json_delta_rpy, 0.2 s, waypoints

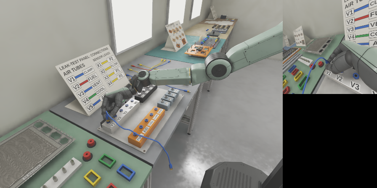R 762 428 929, -26 81 -52, 96 27 -6, 0, tips 21 44 148, 22 69 150, 8 54 76, -14 52 68. Base. Camera 330 808 1410, 45 -70 -55, -85 -53 -2

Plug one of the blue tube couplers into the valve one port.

{"arm": {"position": {"x": -1.5, "y": 0.8, "z": -6.6}, "rotation": {"roll": -0.1, "pitch": 0.1, "yaw": 0.0}, "thumb": {"thumb_x": 3.2, "thumb_y": 25.0, "thumb_z": -9.4}, "index": {"index_x": 4.4, "index_y": -24.8, "index_z": -10.9}, "middle": {"middle_x": 0.0, "middle_y": 0.0, "middle_z": -0.1}, "ring": {"ring_x": -0.2, "ring_y": -0.8, "ring_z": -0.2}}, "base": {"forward": -0.1, "left": 0.0, "turn_left": 0.0}}
